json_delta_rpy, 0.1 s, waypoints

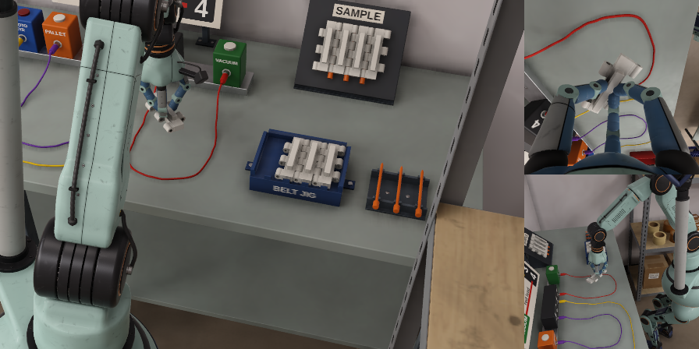R 273 395 111, 3 2 -100, -100 -5 -4, 7, tips 0 -15 146, 6 8 143, -6 8 142. Base. Camera -173 -670 1054, 39 60 -70, 86 -51 4

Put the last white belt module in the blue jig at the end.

{"arm": {"position": {"x": 64.0, "y": -68.9, "z": 0.0}, "rotation": {"roll": -0.2, "pitch": -0.3, "yaw": -17.6}, "grip": 0.00, "thumb": {"thumb_x": 0.0, "thumb_y": 16.0, "thumb_z": -8.8}, "index": {"index_x": -11.0, "index_y": -11.0, "index_z": -9.0}, "middle": {"middle_x": 10.7, "middle_y": -10.1, "middle_z": -8.1}}, "base": {"forward": -0.6, "left": 0.1, "turn_left": 0.0}}
